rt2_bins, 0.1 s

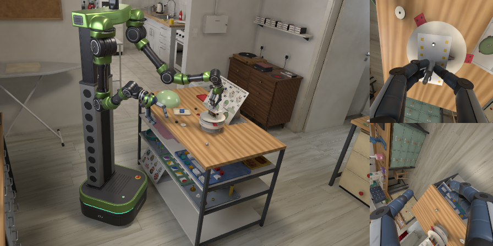R 505 -362 327, 62 -12 -78, -78 -1 -62, 72, tips 0 -45 145, 12 44 147, -12 44 147. L 705 266 201, -9 -12 -99, 58 80 -15, 8, tips 0 12 146, 12 -12 147, -12 -14 147. Base. Camera 1010 -1755 1093, -22 86 -47, 95 29 9

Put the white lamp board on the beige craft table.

0 128 128 128 128 128 128 108 128 128 128 128 128 128 128 128 128 128 128 129 128 128 128 255 128 122 125 128 132 127 128 133 127 128 128 128
